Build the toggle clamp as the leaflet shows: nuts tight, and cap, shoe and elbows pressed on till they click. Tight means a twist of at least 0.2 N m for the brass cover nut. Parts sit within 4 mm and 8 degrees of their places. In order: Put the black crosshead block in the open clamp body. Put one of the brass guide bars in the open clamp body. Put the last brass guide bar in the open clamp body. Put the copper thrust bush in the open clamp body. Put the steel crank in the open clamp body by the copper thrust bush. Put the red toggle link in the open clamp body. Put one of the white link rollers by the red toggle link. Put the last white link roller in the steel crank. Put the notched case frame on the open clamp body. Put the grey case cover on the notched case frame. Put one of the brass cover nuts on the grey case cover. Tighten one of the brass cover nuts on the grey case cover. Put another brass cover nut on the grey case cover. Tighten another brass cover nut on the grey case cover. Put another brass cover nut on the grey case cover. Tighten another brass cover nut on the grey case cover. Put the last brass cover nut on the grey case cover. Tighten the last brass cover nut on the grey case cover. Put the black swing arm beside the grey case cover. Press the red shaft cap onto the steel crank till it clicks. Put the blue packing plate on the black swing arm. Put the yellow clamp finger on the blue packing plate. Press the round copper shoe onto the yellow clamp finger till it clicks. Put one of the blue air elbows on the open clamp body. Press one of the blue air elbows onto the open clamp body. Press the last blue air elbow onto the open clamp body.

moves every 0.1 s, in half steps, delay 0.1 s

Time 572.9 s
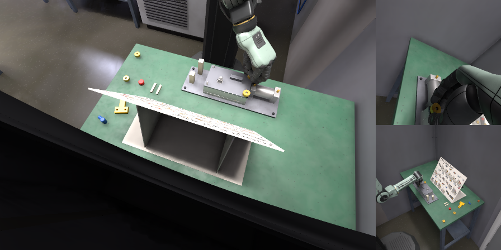C566 R557627356503600498565497424019t519536649i531572651m508574650r487548580e542563461

Rt502518495i498491497m500492497r500501497
Rt503527491i498487495m499488495r500500496
Rt502523492i498489495m499490495
Ri498488496m499489496r500500497
Rr500500497
Rt503522493r500500497
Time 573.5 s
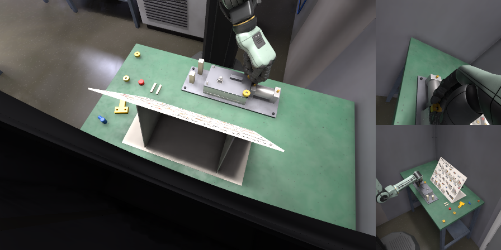C566 R557627356503600498565497424014t519539648i531570650m508572649r487548575e542563461

Rr500501497
Rr500501497
R500500500500502500500
R500500500500512500500r500501497
R500500500500524500500
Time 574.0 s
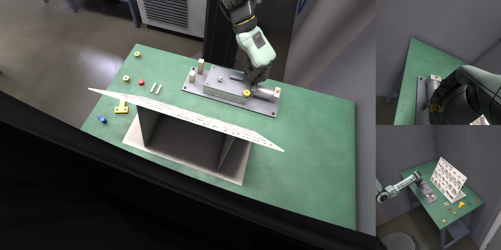C566 R557627356503600498565497424013t519539648i531570650m508572650r487549571e543563461

R500500500500528500500
R500500500500528500500m500490495r499502499
R500500500499518502500t506526491i497488495m500488494
Rt507529489i497487494m499486493
Rt508532488i496486494m499484492
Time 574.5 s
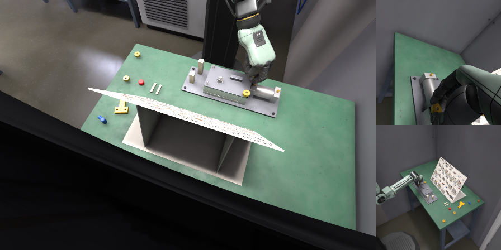C566 R557627356502600497547497412013t516539648i532569650m508573650r486552568e544564466

hold
R498498499500502500500t509531488
R498500499500512500500
R498500499500524500500
R498498499500530500500t511532487
R498498499500530500500
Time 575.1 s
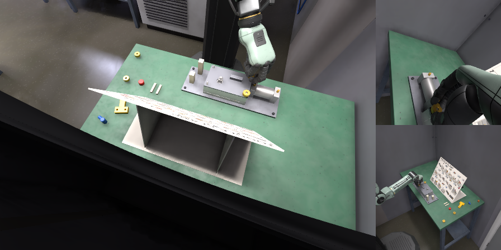C566 R558627356502600497539497408013t515539648i531569649m508573650r486552568e544564468

R498498499500518500500
hold
hold
R498498499500514500500t513531488m499483492
R498498499500528500500
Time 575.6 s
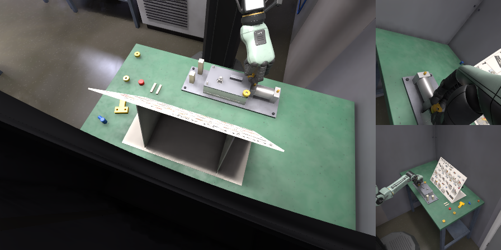C566 R558627356502600497527497404013t515539648i531569649m508573650r486552568e544564470

R497498500500532500500
R497498500499528502500
R497498500499518502500
Rt514532487
hold
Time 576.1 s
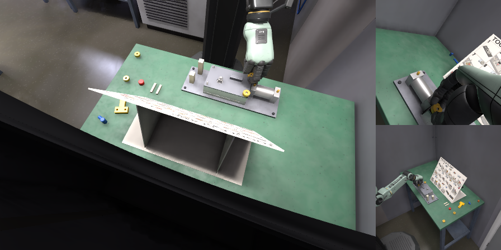C566 R558627356501600497505497400013t515539648i531569650m508573650r486552568e544564472

hold
Rt508517495i498493497m499491496
Rt499500500i500499500m500499500
Rt500499500i500501500m500501500
hold
R497500500t501500500i499501500
Rt501500500m500501500
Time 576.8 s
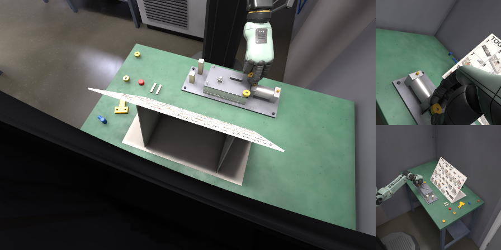C566 R558627356501600496504496400017t514537648i531571650m508575650r486552568e544564472

Rt501496500i499504500m500505500r500500501
Rt503496500i500506499r500498505
Rt504497500i500507499m500502500r500499506
Rt504500500i500503500r500499506
Rr501499506
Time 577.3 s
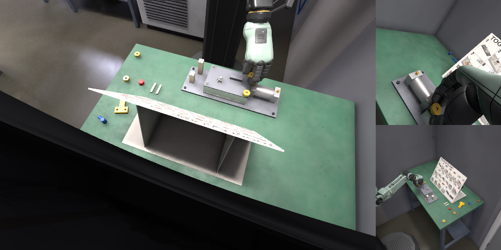C566 R558627356500600497503497400027t517533648i531578649m508579650r486551572e544564472

Rr501498505
Ri500499500r500498504
Rr500499502
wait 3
R500502500
hold
